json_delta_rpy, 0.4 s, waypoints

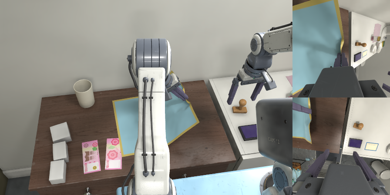R 619 -201 232, 0 0 -100, 6 -100 0, 80. L 747 -35 123, 3 -62 -79, 4 -78 62, 2. Camera 75 224 942, 64 -9 -76, -15 -99 0

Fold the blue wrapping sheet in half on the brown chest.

{"right": {"position": {"x": -0.1, "y": 0.0, "z": -0.1}}, "left": {"position": {"x": -2.3, "y": 48.5, "z": 45.6}, "rotation": {"roll": -17.9, "pitch": -1.2, "yaw": 0.3}, "grip": 0.00}}
